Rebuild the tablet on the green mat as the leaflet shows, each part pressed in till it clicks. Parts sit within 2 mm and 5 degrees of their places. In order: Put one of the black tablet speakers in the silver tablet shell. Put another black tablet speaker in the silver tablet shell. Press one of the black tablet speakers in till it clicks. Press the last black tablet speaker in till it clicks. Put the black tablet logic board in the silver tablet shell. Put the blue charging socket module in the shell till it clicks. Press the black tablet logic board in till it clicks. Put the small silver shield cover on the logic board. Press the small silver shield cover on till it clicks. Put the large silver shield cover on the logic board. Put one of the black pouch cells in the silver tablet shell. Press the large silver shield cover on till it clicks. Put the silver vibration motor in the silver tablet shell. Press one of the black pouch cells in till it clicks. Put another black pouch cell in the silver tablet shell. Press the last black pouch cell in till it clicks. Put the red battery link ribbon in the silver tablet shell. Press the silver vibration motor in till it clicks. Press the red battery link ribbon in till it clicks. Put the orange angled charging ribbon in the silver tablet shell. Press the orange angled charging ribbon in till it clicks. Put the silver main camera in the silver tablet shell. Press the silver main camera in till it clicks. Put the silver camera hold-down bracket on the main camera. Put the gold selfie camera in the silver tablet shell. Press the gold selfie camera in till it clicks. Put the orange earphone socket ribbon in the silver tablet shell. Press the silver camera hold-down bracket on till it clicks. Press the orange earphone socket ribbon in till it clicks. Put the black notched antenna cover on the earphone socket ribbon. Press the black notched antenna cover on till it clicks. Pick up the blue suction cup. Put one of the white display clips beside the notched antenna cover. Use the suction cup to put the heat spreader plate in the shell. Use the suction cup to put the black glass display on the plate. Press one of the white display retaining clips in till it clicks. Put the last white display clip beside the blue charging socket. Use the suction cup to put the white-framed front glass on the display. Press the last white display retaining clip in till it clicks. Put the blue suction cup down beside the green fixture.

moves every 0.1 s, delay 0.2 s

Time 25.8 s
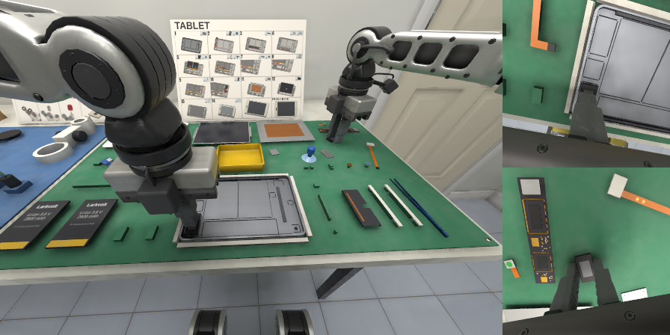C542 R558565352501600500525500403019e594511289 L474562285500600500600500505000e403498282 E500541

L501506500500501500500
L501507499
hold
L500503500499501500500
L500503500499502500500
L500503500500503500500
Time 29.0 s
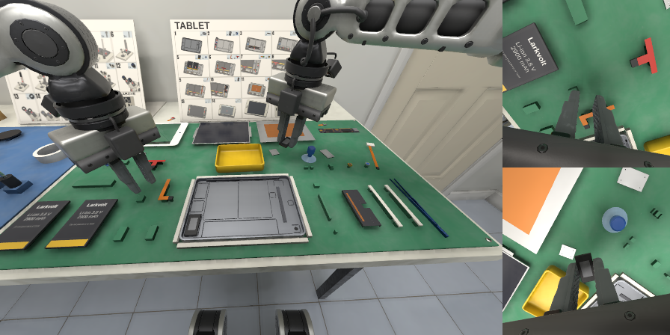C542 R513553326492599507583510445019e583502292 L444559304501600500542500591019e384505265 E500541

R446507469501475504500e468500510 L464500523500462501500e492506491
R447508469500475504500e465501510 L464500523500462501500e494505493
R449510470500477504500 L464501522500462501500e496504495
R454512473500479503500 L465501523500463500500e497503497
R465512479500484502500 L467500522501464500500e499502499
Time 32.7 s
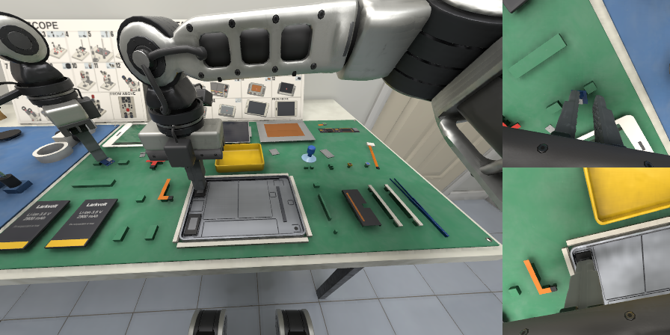C542 R474562304500600500600500504000e546503298 L410560326501600500426500567019e380509261 E500541

R500507499
R500510500
R500511500
R500513500
R500513500
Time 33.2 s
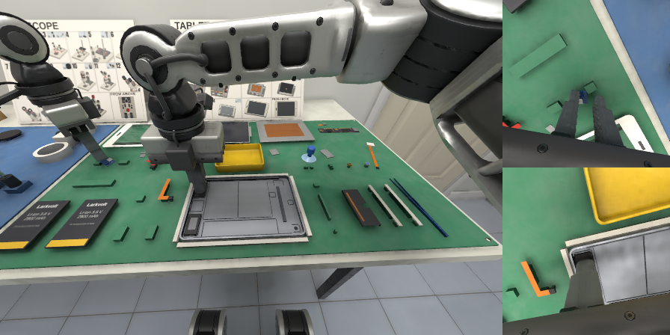C542 R474564304500600500600500504000e546504298 L410560326500600501426500567019e379509261 E500541

R500510500
R500506500
R500503500
hold
hold
R500495500 L501499500499504501506
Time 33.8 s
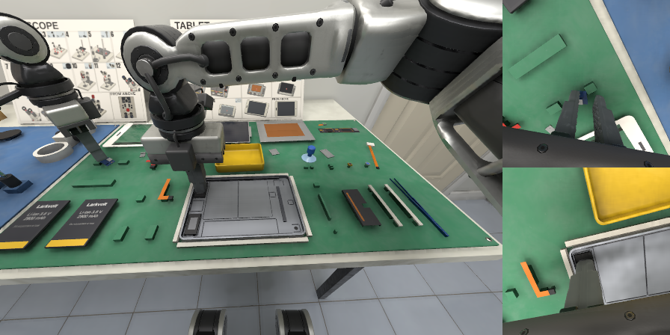C542 R474563304500600500600500504000e546504298 L410560326501600500426500567019e380509261 E500541

R501489500500501500500 L502498499498509501500
R507487504500506500500 L502497499497514502500
R516489510500513500518 L502496499496519503500
R526490516500523500500 L503495499495525505500
R535490521500530500500 L504496498494531506500
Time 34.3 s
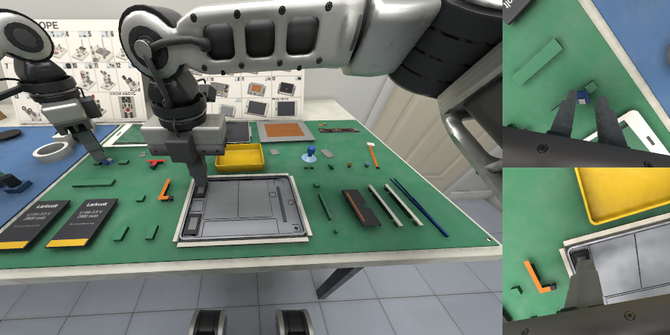C542 R476559305500600500600500498000e547503297 L411559326498600497437501578025e381509262 E500541

R542492525500535500500e536490495 L504498498494535508500e509491510
R546495527500539500500e537491493 L504499499495537509500e508491508
R547495528500540500500e536494492 L503500500497536509500e506494505
R548495529500540500500e533496491 L503502500498533508500
R548494529500540499500 L502503501499527507500
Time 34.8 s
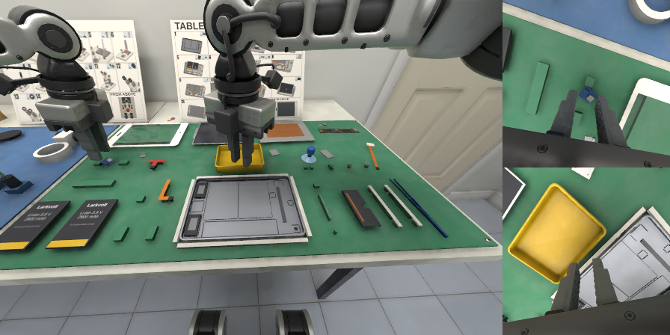C542 R499555319500600500576500435018e567498295 L413558325479598495498505600025e385505267 E500541

R548495528500540499500 L502504501499522506500
R547497528500540500500 L502504501500517505500
R547498529501541500500 L502503501500511503500
R548499529501541499500 L501501500500505501500
R548500528500540499500 L500501500
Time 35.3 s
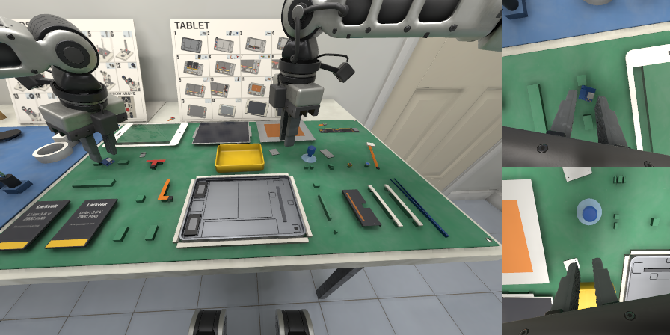C542 R524553334500600500511500401018e582498290 L414560325469595503535508593025e385505268 E500541

R548502528500540500500e512502495
R547504529500540500500e509502496 L500500500500500500500
R547505529501540500500
R547506528501540500500
R547507528500540500500
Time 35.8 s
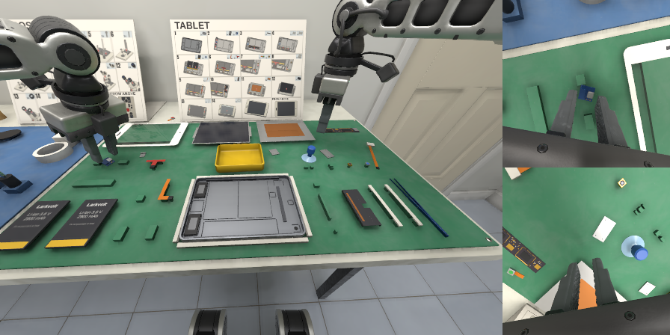C542 R550554349500600500441500419018e588500288 L414560325469595504536508593025e385505268 E500541

R547507528500539499500
R546508527500538499500
R542507526501536499500
R532507520501528499500
R520507513500518500500
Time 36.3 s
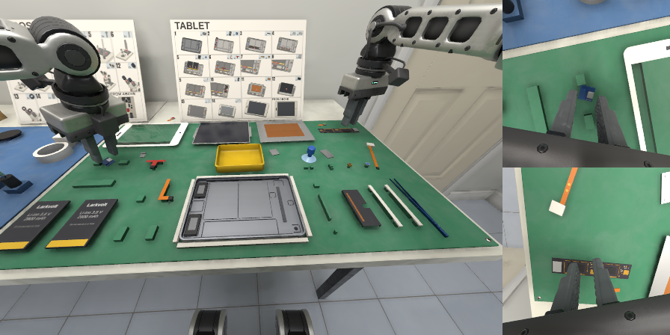C542 R574558363500600500402500478018e585507292 L414560325469595504536508593025e385505268 E500541

R510504507500509500500
hold
hold
hold
R500502497 L500494500
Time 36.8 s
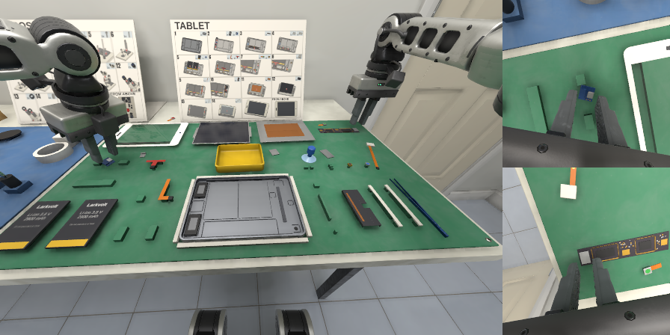C542 R580560367500600500400500496018e582510295 L414560325469595504536508593025e385505268 E500541

R500504495500501500500 L500489500500501500500
R500508496 L500490501501506500500
R500510499 L500496502501513499494
R500510500 L501499502501521498500
R500507500 L502499502501528497500e490505486
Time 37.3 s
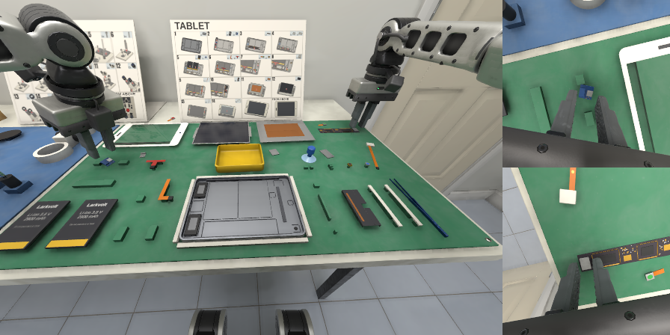C542 R580563366500600500400500497018e585510294 L414557326470595507545507589019e384505266 E500541

L502499502501533497500
L502499502501536497500
L502499502500537496500
L503499501499537496500
L503499500499537497500
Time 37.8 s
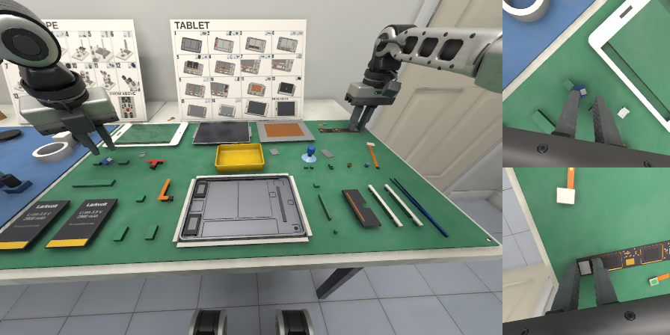C542 R580564366500600500400500497018e586511294 L415556327485596523588502548019e378510258 E500541

L503500500499536497500e494507490
L503500500498536497500
L503499499498537497500
L503500498497537497500
L502500498497537498500
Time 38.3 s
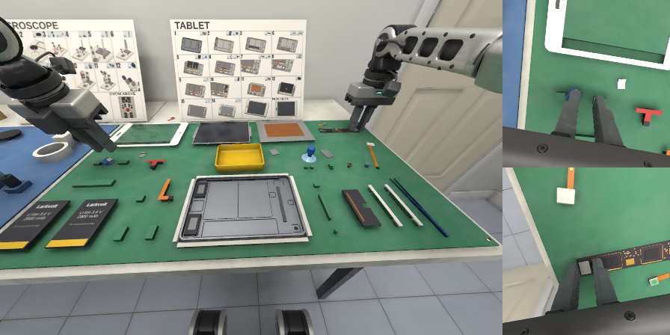C542 R580564366500600500400500497018e586511294 L417556327507597523599497483019e375514254 E500541

L502501498497537498500
L502500498497537498500e504496508
L501501497496537499500
L501500497496537500500
L500501497496537501500
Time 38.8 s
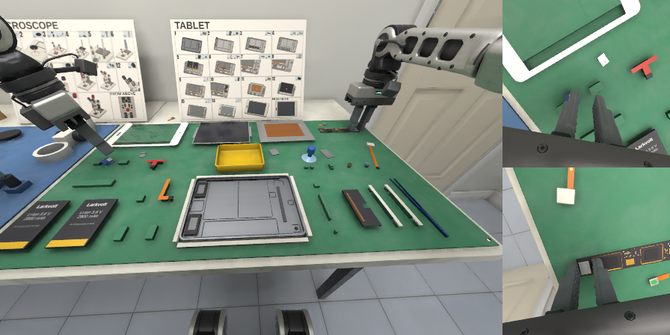C542 R580564366500600500400500497018e586511294 L418556326521598506566490426019e376514257 E500541

L500501497497536501500
L499501497497536501500e509495515
L498501497496537502500
L498501498497537502500
L498502498497537502500
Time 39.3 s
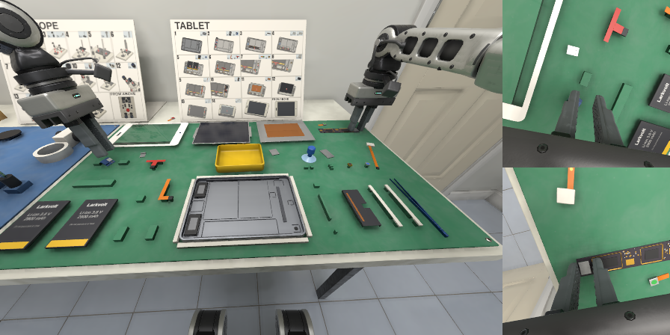C542 R580565366500600500400500497018e586511294 L417556324517598486506485401019e381513265 E500541

L498502498497537503500e510495512
L498501499498536503500
L497501500499536504500
L496502500499537504500
L497501500499537504500e504497504
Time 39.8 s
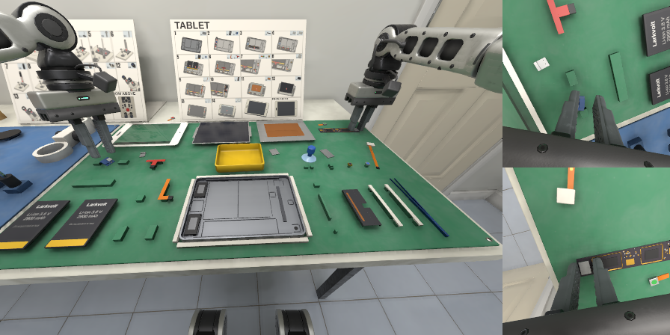C542 R580564366500600500400500497018e586511294 L416557323498597476444479420019e386511272 E500541

L497500501499537504500e504491501
L497500502500536504500e503488498
L497500502501536503500
L498500502501537503500
L498501503501537504500
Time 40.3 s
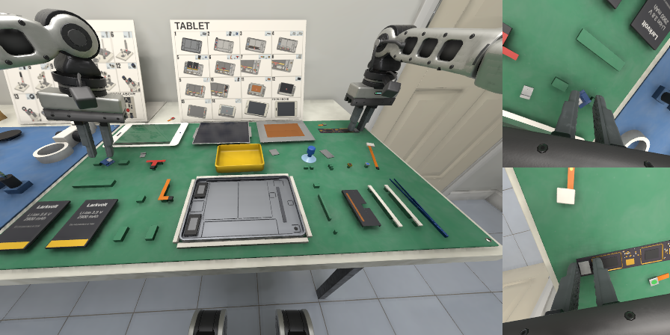C542 R580565366500600500400500497018e586511294 L414557324477596485408473472019e387508272 E500541

L499504503502535503500e494501492
L499507503502532502500e492501489
L499506503502526502500
L500504502502518501500
L500502501501509500500
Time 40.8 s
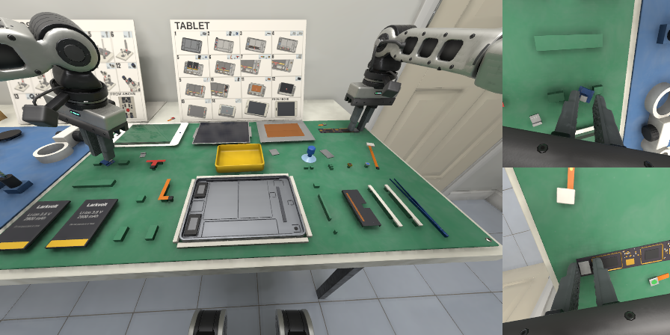C542 R580564366500600500400500497018e586511294 L414559325468595505410468528019e384509268 E500541

L500501500
hold
hold
R501501500500501500500 L497502494499499500500
R502501500500501500493 L495503488498499500500
L495505491
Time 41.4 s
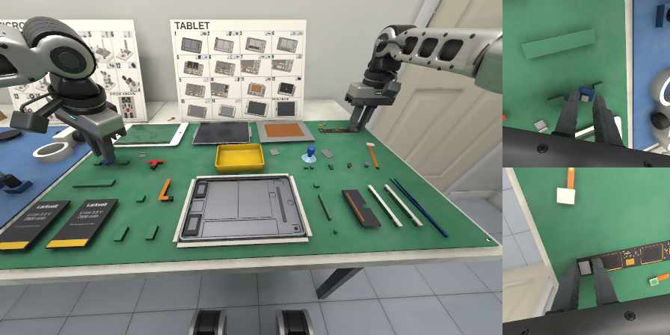C542 R580564366500600500400500497018e586511294 L414560325469595508412468535019e383510267 E500541

L497507497
L498508500
L498506501
hold
hold
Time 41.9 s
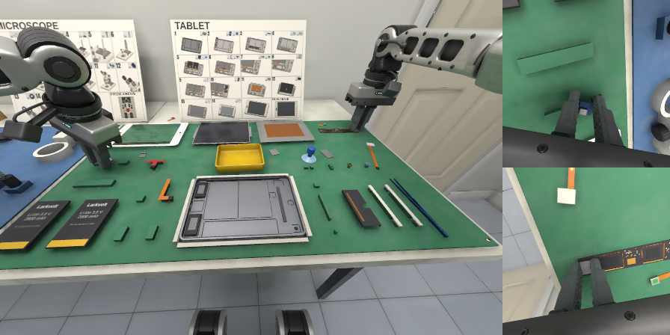C542 R580564366500600500400500497012e586511294 L412563322468595506412468535019e381512265 E500541

hold
hold
hold
L499502500
L498503501500500499492
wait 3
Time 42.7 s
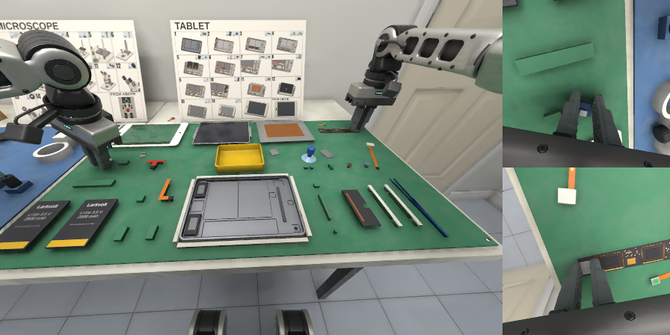C542 R580564366500600500400500497012e586511294 L411564322470595506412470535014e381512265 E500541

L499493500500499500497
L500486499500500499500
L508484496499500496500
L516490492498500492500
L528497486497499486500
